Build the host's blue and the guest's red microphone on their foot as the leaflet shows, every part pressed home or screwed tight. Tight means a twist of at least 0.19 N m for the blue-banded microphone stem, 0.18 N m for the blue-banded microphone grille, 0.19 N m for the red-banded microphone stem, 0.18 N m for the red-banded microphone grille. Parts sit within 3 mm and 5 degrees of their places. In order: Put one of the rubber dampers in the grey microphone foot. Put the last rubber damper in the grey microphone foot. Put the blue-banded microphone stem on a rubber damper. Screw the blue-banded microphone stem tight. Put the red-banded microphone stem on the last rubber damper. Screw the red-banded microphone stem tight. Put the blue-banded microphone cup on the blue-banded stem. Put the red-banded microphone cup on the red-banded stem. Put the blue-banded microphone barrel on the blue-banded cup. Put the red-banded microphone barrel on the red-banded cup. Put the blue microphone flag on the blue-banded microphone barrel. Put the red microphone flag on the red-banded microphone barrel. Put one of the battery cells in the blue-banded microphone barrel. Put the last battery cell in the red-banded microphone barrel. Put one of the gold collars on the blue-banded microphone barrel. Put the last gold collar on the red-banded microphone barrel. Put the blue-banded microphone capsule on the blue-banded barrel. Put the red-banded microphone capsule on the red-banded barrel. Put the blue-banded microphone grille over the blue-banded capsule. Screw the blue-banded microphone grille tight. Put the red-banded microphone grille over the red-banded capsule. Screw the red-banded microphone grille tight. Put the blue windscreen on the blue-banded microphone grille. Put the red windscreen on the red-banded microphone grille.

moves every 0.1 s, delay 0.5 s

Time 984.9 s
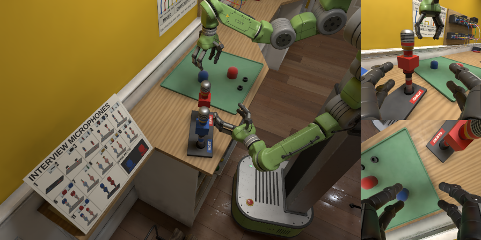C550 R527685490500600500420500439064t518460646i518540646m482540646r482459646e600646486 L548701425455500589589499545100t519558647i518442646m482442647r482558647e636661396

R503523531 L498496479500499500500
R503524530 L498494480500499501500
R503526527 L498494480500498501500
R502531521 L498493480500498500500
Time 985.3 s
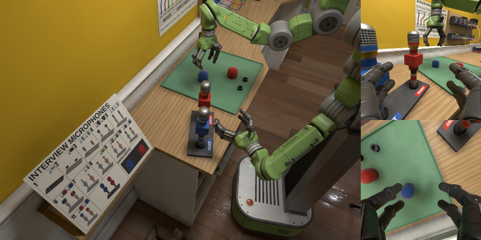C550 R527695504501600499420500439064t518460646i518540646m482540646r482459646e601650491 L548700416454499589589500546100t519558647i518442646m482442647r482558647e631662397

R502535514 L499493480
R502535507 L499493480500499500500
R501532502 L498494480500498500500
R501527500 L498493480500498500500
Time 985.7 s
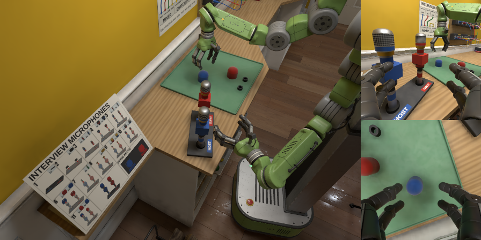C550 R528705517501600499421500439064t518460646i518540646m482540646r482459646e601653495 L547699407452499587587500548100t519558647i518442646m482442647r482558647e627662396

R501521499 L498493481500498501500
R501513499 L498492481500498501500
R502508499 L498492481500498500500
L498491481500498500500
